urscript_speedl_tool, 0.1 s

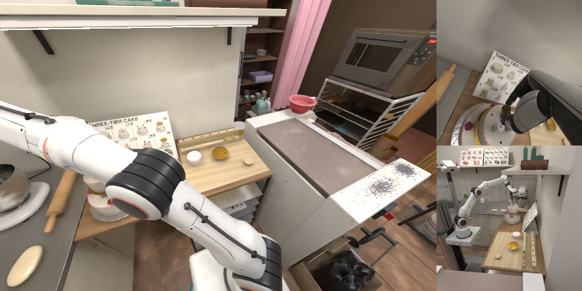R -529 388 397, 1 100 0, -3 0 100, 11, tips 21 44 177, 22 88 178, 10 63 90, -14 60 80, -31 59 72. Base. Camera 1599, 0 66 75, 100 0 0

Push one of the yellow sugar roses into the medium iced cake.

speedl(in_tool([0.010, 0.007, 0.090, 0.00, 0.00, 0.00]), a=5)
rq_move(255)
set_thumb([0.000, 0.000, 0.000])
set_index([0.000, 0.000, 0.000])
set_middle([0.000, 0.000, 0.000])
set_ring([0.000, 0.000, 0.000])
set_little([0.000, 0.000, 0.000])
set_base([0.000, 0.000, 0.00])
